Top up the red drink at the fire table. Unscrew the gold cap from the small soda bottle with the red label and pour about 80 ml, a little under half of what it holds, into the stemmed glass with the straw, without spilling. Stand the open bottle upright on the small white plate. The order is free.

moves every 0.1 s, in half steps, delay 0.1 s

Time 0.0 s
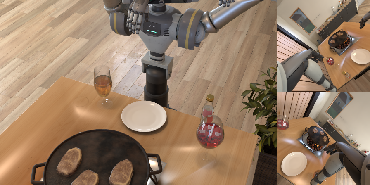C540 R500664548500600500458500409081t513490603i518589604m503589605r489590602l476588586e449627620 L575632540500600500542500591080t513510603i518411604m503411605r489410602l476412586e626647593

hold
Rm500499500
Ri498500500m500484499r500491501l500498501
Ri496500500m500463488r500464495l502480506
Ri496500500m501453468r502446473l505455497
Ri497500500m502465463r502457456l506449473
Rl503468461
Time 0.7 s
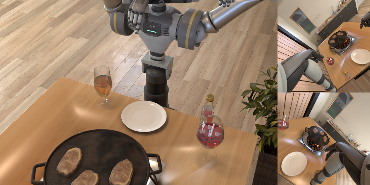C540 R500664548500600500458500409065t513490603i514589604m504545584r490542587l479554589e449627620 L575632540500600500542500591080t513510603i518411604m503411605r489410602l476412586e626647593

Rl502489471
Rm500499494l501499488
Rr500500496l501500495
R496502500498500498500t500503501i500497501m500500497l500501496 L502506498500500502500t500497501i500503501m500504500r500504500l500503501
R492504498496502494500t500507501i500493501e482508496 L504518496502500506500t500496501i500505501m500505500r500505500l500503502
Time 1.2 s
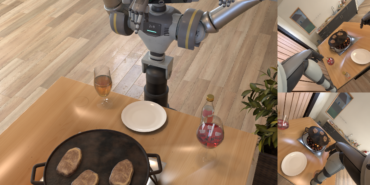C540 R500664548500600500458500409061t513489603i513589604m505536563r491533557l482532552e449627620 L575632540500600500542500591080t513510603i518411604m503411605r489410602l476412586e626647593

R484506496492504490500t500510501i500490501e464518492 L506536490506498514500t500495501m500505500r500505500
R476510492488504484500t500511500i500490500e452522498 L510554482508498522500t500495500i500505500m500505500r500505500
R468514488484506480500t500511500i500490500 L514572478510498528500t500494501i500502500m500501500r500504500l500502501
R462516488480508476500t500510500i500494500 L518586476512498532500t500479501i500511501m500506500l500504502
R460518490480508474500t500505500i500494500 L518590476512496532500t500499500i500501500m500501500l500502501
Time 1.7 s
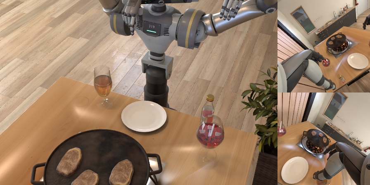C540 R494667545515598487453495412036t513506605i513573605m505536563r491533556l482533550e436633622 L578648535479597508540502592067t513498605i518420606m503418605r490418602l477417588e637665586

R460518490480508474500i500497500 L516588476512496532500t500487500i500507501m500505500l500502501
R460518490482508476500t501514499i501485499m500500498r500501498l500500499 L514582478510498530500t500509499i500496499m500499500
R466516490484506478500t500501500i500498500m500500499r500500499l501500500 L510574478510500526500e467662370
R470514490484506480500t499499500 L506568478510500524500e443644382
R466516490482508480500t499495500m500500501r500500501l500500501 L510574478510498526500e440634418
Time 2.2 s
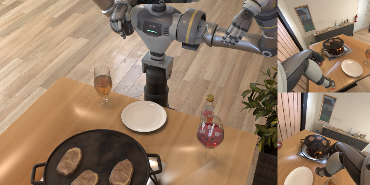C540 R485671542534589469446492416027t513512604i513566605m505536562r491534555l482533550e422641628 L580669529453587516538503592068t513500605i518420605m503419605r490419602l477419589e634705558

R460518492480508476500 L516586478512496530500e446636458
R460518492480508474500 L518594478514496532500e454636492
R458520488478508472500 L518598476514498534500e466628526
R458522486478508472500 L516600474514498534500e478616552
R458522488478508472500 L516598474512496534500e484604570
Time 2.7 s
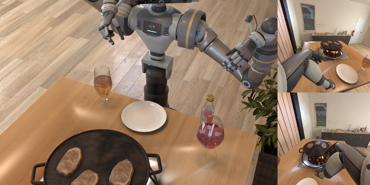C540 R475676539549573452439490422030t512510604i513568605m505536562r491534556l482533550e412649633 L583690524431568523535503594069t513501605i518420605m503419605r490419602l477419589e624735555

R458522490478510472500 L516596476512496534500e488590582
R458522488478510472500 L516598476512498534500e492574588
R460522486478508472500 L516600474512498534500e484566580
R460522486478508472500 L516600474512496536500e464564560
R458522486478508472500 L514598474514496536500
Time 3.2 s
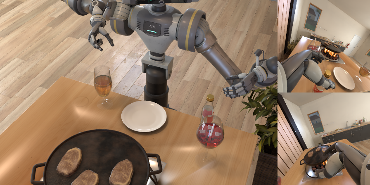C540 R465681535560546435430492429030t512510604i513568605m505536562r491534556l482533550e402664638 L586716517412539527531503595069t513501605i518420605m503419605r490419602l477419589e620758576

R458522488478510472500 L512598474514496534500
R458524488478510472500 L512594476512498532500
R460524486478508472500 L510584480510498530500
R466520488480508476500 L508562484508498522500
R476512492486506484500 L504536492504498512500
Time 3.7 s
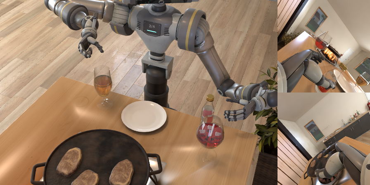C540 R453686531562514423423497437030t512510604i513568605m505536562r491534556l482533550e395685640 L590740511404506527528500596069t513501605i518420605m503419605r490419602l477419589e606772584

R486508496490502490500 L502518496502500506500
R492506496492502490500e492554492 L502514498502500504500
R490508494492504490500e490584486 L500512496502500504500
R486510494494504492500e496592488
R486506496494502494500e498578494
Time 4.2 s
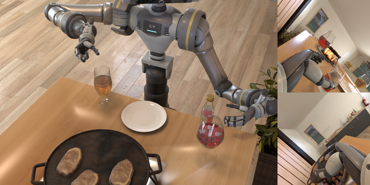C540 R450688529561502421421499439030t512510604i513568605m505536562r491534556l482533550e393701638 L590744510404502527527500596069t513501605i518420605m503419605r490419602l477419589e604773585

R492502500e500540500
R498500500e502512498 L502500502
hold
hold
L492502502
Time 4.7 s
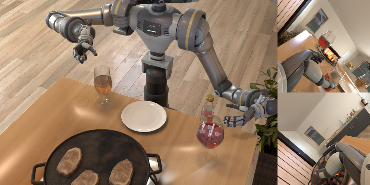C540 R448688529561500421421500439030t512510604i513568605m505536562r491534556l482533550e393706637 L590744510404502527527500596069t513501605i518420605m503419605r490419602l477419589e604773585

L482506506
L468514510
L456518514
L444518516
L438516518
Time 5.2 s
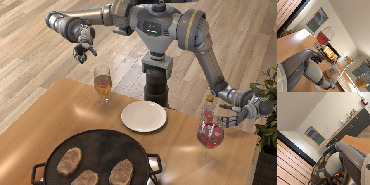C540 R449688529561500421421500439030t512510604i513568605m505536562r491534556l482533550e393706637 L580748513404502527527500596069t513501605i518420605m503419605r490419602l477419589e598777590

L438514518
L442510516
L452506514
L462504510t500499500i500503500m500502500r500502500l500501500
L476502506t500496500i500506500m500505500r500505500l500504502e480508506
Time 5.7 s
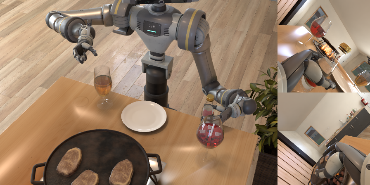C540 R449688529561500421421500439030t512510604i513568605m505536562r491534556l482533550e393706637 L567750517404502527527500596069t513501605i518420605m503419605r490419602l477419589e592781595

L486500504t500493500i500509500m500508500r500508500l500507502
Lt500490500i500510500m500510500r500510500l500509502
L498500500t500490500i500511500m500511500r500511500l500505501
Lt500490500i500511500m500511500r500511500l500500501
Lt500491500i500511500m500511500r500511500l500498500
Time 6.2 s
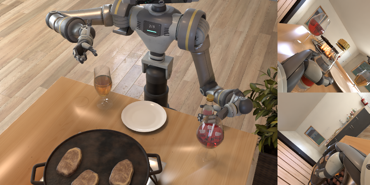C540 R449688529561500421421500439030t512510604i513568605m505536562r491534556l482533550e393706637 L564750517404502527527500596041t513489605i518436605m504434605r490434602l477426592e589782596

Lt500490500i500511500m500511500r500511500
Lt500503500i500511500m500512500r500511500
Lt500494498i500503499m500501499r500505500l500501500
Lt502475493i499511496m500502498l500502501
Lt505458483i499516493m500504496l500503501
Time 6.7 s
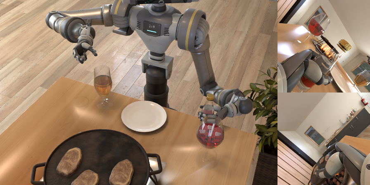C540 R448688529561500421421500439030t512510604i513568605m505536562r491534556l482533550e393706637 L564750517404502527527500596026t513483604i518444605m504445604r490445602l477426592e589782596

Lt505461482i499520492m500507496r500506498
Lt503469487m500505498r501509497l501505501
Lt501473490i500520494m500502500r501509497l501505501
Lr501506498
Lt501472488
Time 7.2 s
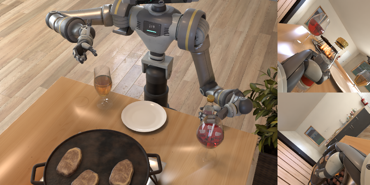C540 R448688529561500421421500439030t512510604i513568605m505536562r491534556l482533550e393706637 L564750518404502527527500596015t515476602i518445603m503450602r490447601l477428592e589782596

hold
L500498500
L500492500
L500482500
L496468500t500471488m500501499r500506498
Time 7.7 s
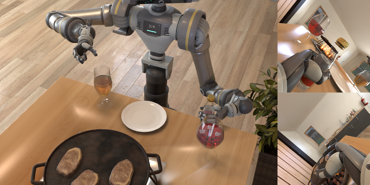C540 R449688529561500421421500439030t512510604i513568605m505536562r491534556l482533550e393706637 L564749517404501527527500596015t515476602i518445603m503450602r490447601l477428592e589782595

L490458500500498500500
L474452500500496500500
L454450500498494500500
L432456498498492500500
L418464498500490500500
